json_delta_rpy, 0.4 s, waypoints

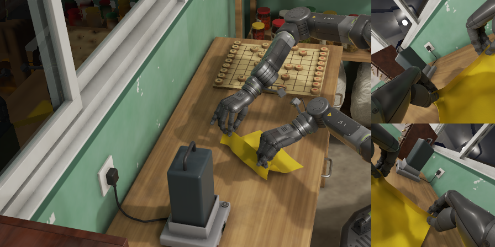R 576 -331 62, 43 9 -90, 88 19 44, 0, tips 15 34 124, 24 49 125, 3 50 126, -12 47 122, -28 88 110. L 570 -150 62, 43 -7 -90, -89 13 -44, 0, tips 14 -36 125, 18 -50 125, 4 -47 125, -12 -47 122, -28 -88 110. Camera 1343 969 1153, -35 -74 -57, -88 47 -7

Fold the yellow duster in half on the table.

{"right": {"position": {"x": -10.3, "y": -1.0, "z": -6.0}, "rotation": {"roll": 0.6, "pitch": -3.8, "yaw": -0.1}, "thumb": {"thumb_x": 2.6, "thumb_y": 22.5, "thumb_z": -8.6}, "index": {"index_x": -4.9, "index_y": -13.3, "index_z": -5.5}, "middle": {"middle_x": 0.8, "middle_y": -6.1, "middle_z": -3.1}, "ring": {"ring_x": 0.1, "ring_y": -0.8, "ring_z": -0.5}, "little": {"little_x": 0.1, "little_y": 1.0, "little_z": 0.0}}, "left": {"position": {"x": -9.7, "y": 0.3, "z": -6.2}, "rotation": {"roll": -0.7, "pitch": -3.6, "yaw": 0.0}, "thumb": {"thumb_x": 4.2, "thumb_y": -23.0, "thumb_z": -8.7}, "index": {"index_x": 1.6, "index_y": 13.0, "index_z": -4.9}, "middle": {"middle_x": 0.6, "middle_y": 4.6, "middle_z": -3.1}, "ring": {"ring_x": 0.0, "ring_y": -0.9, "ring_z": 0.0}, "little": {"little_x": 0.0, "little_y": -1.1, "little_z": -0.4}}}
